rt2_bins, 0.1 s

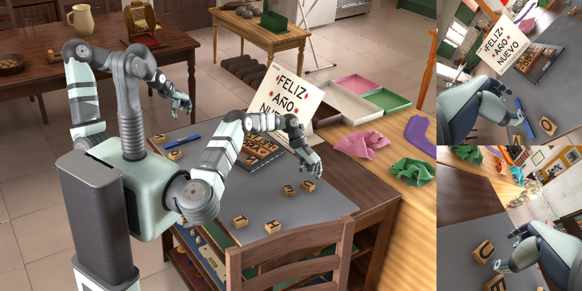R 616 -281 90, 0 0 -100, -6 -100 0, 36, tips 12 6 105, 12 73 105, 6 36 62, -8 34 55. L 485 208 220, 1 0 -100, -98 22 -1, 28, tips 13 -11 104, 13 -67 105, 5 -36 62, -8 -34 55. Base. Camera -661 -838 1108, 66 50 -55, 61 -79 0

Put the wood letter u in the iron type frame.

0 130 129 125 128 128 122 139 128 128 128 128 128 128 128 128 128 128 128 128 122 138 135 128 129 126 168 128 128 128 128 128 128 128 128 128 128 128 128 128 128 128
